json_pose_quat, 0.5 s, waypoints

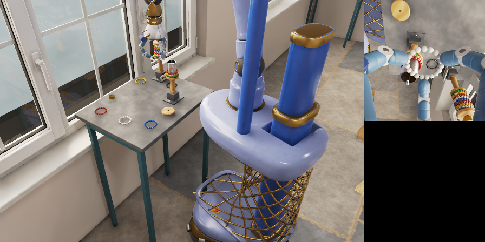R 400 196 1040, 0 1 -100, 99 -16 0, 48, tips 0 -32 135, 27 16 135, -28 15 135. Base. Camera -609 891 1609, 62 -51 -60, -64 -76 -2
{"arm": {"position": [0.400, 0.196, 1.040], "rotation": [0.001, -0.763, -0.647, -0.003], "gripper": 0.048, "thumb": [0.000, -0.032, 0.135], "index": [0.027, 0.016, 0.135], "middle": [-0.028, 0.015, 0.135]}, "base": [0.000, 0.000, 0.000]}

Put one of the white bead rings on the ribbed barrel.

{"arm": {"position": [0.392, 0.130, 1.033], "rotation": [0.001, -0.763, -0.646, 0.000], "gripper": 0.033, "thumb": [0.000, -0.030, 0.134], "index": [0.025, 0.015, 0.134], "middle": [-0.025, 0.012, 0.133]}}
